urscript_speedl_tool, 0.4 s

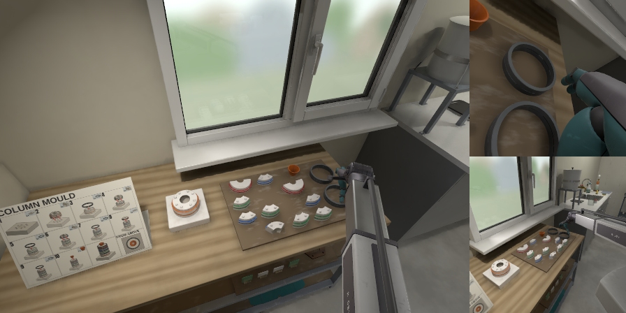R 465 797 662, 7 100 -4, 23 3 97, 93, tips 15 -36 106, 21 130 99, 4 129 104, -13 131 101, -33 120 81. Base. Camera 883, 0 68 74, 100 0 0

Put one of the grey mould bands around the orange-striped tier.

speedl(in_tool([-0.004, 0.015, 0.059, 0.00, 0.00, 0.03]), a=5)
rq_move(0)
set_thumb([0.001, 0.015, 0.008])
set_index([0.000, -0.021, 0.018])
set_middle([0.000, -0.019, 0.017])
set_ring([-0.001, -0.017, 0.016])
set_little([0.004, -0.006, 0.010])
set_base([0.000, 0.000, 0.000])
